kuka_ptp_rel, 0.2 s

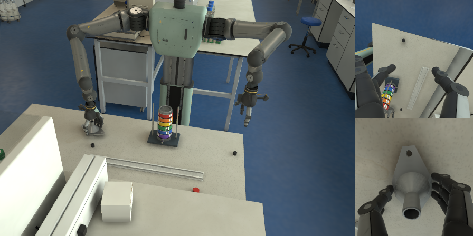R joints 75 62 -122 95 -46 -11 -42, 410 -415 27, -1 -1 -100, -96 29 0, 81, tips 0 -53 145, 23 45 147, 0 46 147, -23 45 147. L joints 123 65 -129 103 -78 12 -44, 484 425 313, -1 -1 -100, 98 19 -1, 79, tips 0 49 145, 23 -102 129, 0 -48 147, -23 -102 129. Torso joints 885. Base. Camera 1762 244 1162, -81 -10 -58, -17 98 7

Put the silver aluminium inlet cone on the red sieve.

R: PTP_REL {A1 0.01, A2 0.03, A3 0.00, A4 0.05, A5 0.00, A6 -0.03, A7 0.01}
R: GRIP(62.9)
R: SET_thumb({thumb_x 0.0, thumb_y 19.9, thumb_z -1.4})
R: SET_index({index_x 0.0, index_y -13.1, index_z -0.9})
R: SET_middle({middle_x 0.0, middle_y -13.6, middle_z -0.8})
R: SET_ring({ring_x 0.0, ring_y -12.8, ring_z -0.9})
L: PTP_REL {A1 0.03, A2 0.05, A3 0.00, A4 0.04, A5 -0.02, A6 -0.02, A7 0.00}
L: GRIP(80.1)
